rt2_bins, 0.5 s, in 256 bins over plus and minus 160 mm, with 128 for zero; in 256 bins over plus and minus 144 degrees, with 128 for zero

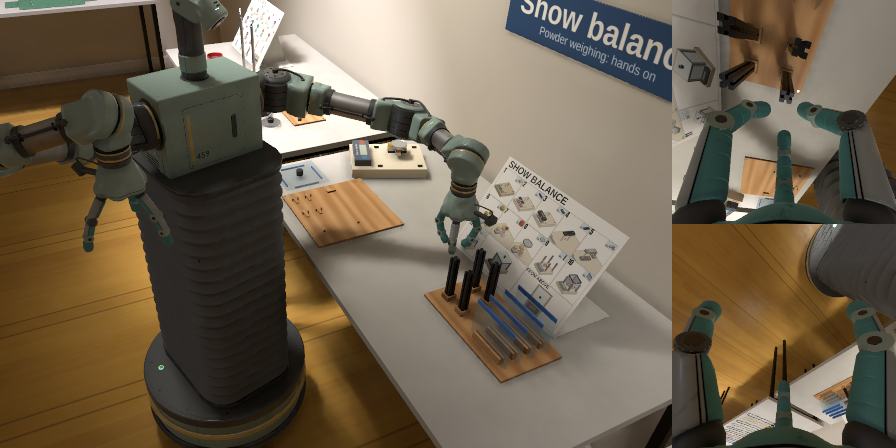R 339 -329 368, 0 0 -100, 0 100 0, 142, tips 0 -82 147, 71 41 147, -71 41 147. L 603 354 170, 0 0 -100, 50 -86 0, 36, tips 0 26 146, 23 -13 147, -23 -13 146. Base. Camera 1281 -624 1029, -62 54 -58, 64 76 2

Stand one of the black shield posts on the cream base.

0 128 128 128 128 128 128 0 128 128 128 128 128 128 128 128 128 139 126 97 128 128 128 190 128 128 128 128 128 128 128 128 128 128 128 128
